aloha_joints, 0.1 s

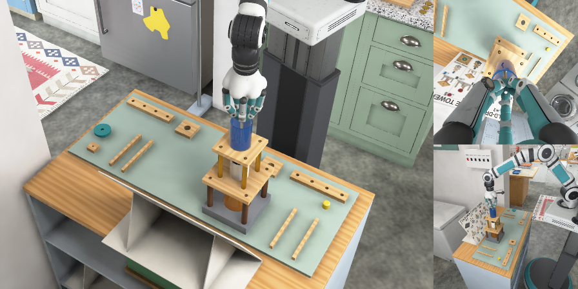R joints -32 35 82 0 65 -45, 575 319 385, -3 -2 -100, 23 97 -2, 3, tips 0 -10 147, 9 -3 148, 5 8 148, -6 8 146, -9 -3 146. Torso joints 933. Base. Camera 1360 1018 1333, -50 -50 -71, -72 69 2
[-0.552, 0.608, 1.437, 0.002, 1.126, -0.787, 0.02, 0.000, -0.010, 0.147, 0.009, -0.003, 0.148, 0.005, 0.008, 0.148, -0.006, 0.008, 0.146, -0.009, -0.003, 0.146, 0.933, 0.000, 0.000, 0.000]

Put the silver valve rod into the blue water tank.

[-0.553, 0.613, 1.436, 0.002, 1.123, -0.787, 0.00, 0.000, -0.001, 0.143, 0.001, -0.001, 0.143, -0.003, -0.001, 0.142, 0.001, -0.003, 0.139, 0.002, 0.001, 0.139, 0.933, 0.000, 0.000, 0.000]
